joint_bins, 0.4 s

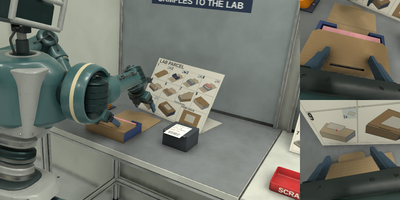R joints 87 2 -123 34 -94 45 56, 735 -133 43, 56 -11 -82, -20 -98 0, 95. L joints 105 -8 -129 109 -142 70 -49, 444 -73 67, 76 -15 -63, -20 -98 0, 95. Torso joints 424. Base. Camera -746 -704 665, 88 33 -34, 36 -93 6

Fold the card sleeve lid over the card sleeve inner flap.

116 120 130 108 130 123 118 220 128 128 128 128 128 128 128 220 128 128 128 128
